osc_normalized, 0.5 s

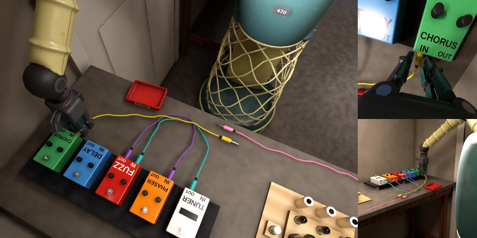R 834 -468 923, 3 0 -100, -4 -100 0, 28. Camera 1002 -72 1575, -42 -17 -89, -39 92 1

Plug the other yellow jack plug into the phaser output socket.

[-0.050, -0.004, 0.158, 0.000, 0.000, 0.000, 0.41]
